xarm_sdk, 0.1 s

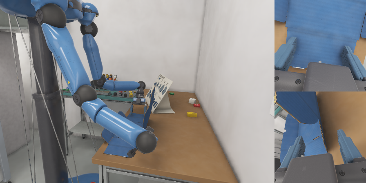R 499 -209 103, -4 93 -37, 87 -15 -48, 69. L 429 243 19, -4 -42 -91, -99 10 0, 94. Base. Camera 512 -944 507, -8 96 -25, 100 9 3
right.set_servo_cartesian([499.1, -208.7, 102.9, -127.7, -53.1, 34.4])
right.set_gripper_position(622)
left.set_servo_cartesian([429.1, 242.8, 19.5, -179.9, -24.8, -96.0])
left.set_gripper_position(848)
base.move(0.0, 0.0, 0.0)

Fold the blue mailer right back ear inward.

right.set_servo_cartesian([496.1, -205.2, 91.7, -134.9, -49.6, 44.6])
right.set_gripper_position(568)
left.set_servo_cartesian([428.4, 242.0, 16.3, -180.0, -24.9, -95.8])
base.move(0.0, -0.2, 0.0)
